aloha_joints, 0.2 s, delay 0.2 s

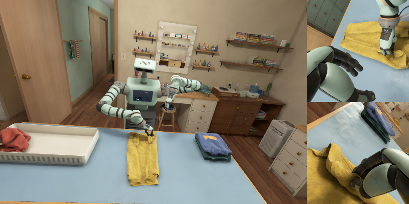R joints 84 37 -65 93 101 -60 4, 518 61 841, 1 9 -100, 17 98 9, 0, tips 12 39 101, 19 47 105, 4 47 104. L joints 119 81 -72 114 136 -98 64, 469 182 1073, -21 12 -97, -86 45 24, 39, tips 12 -13 105, 18 -66 106, 4 -65 105. Torso joints 155. Base. Camera 1373 -48 1514, -91 12 -41, 8 99 11
[2.081, 1.406, -1.264, 1.982, 2.372, -1.716, 1.125, 0.49, 0.012, -0.013, 0.105, 0.018, -0.066, 0.106, 0.004, -0.065, 0.105, 1.466, 0.643, -1.135, 1.618, 1.768, -1.040, 0.076, 0.00, 0.012, 0.039, 0.101, 0.019, 0.047, 0.105, 0.004, 0.047, 0.104, 0.155, 0.000, 0.000, 0.000]

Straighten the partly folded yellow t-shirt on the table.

[2.082, 1.406, -1.265, 1.982, 2.373, -1.718, 1.126, 0.49, 0.012, -0.013, 0.105, 0.018, -0.066, 0.106, 0.004, -0.065, 0.105, 1.404, 0.731, -1.085, 1.673, 1.837, -0.987, -0.048, 0.00, 0.018, 0.068, 0.082, 0.016, 0.021, 0.091, 0.004, 0.034, 0.098, 0.155, 0.000, 0.000, 0.000]
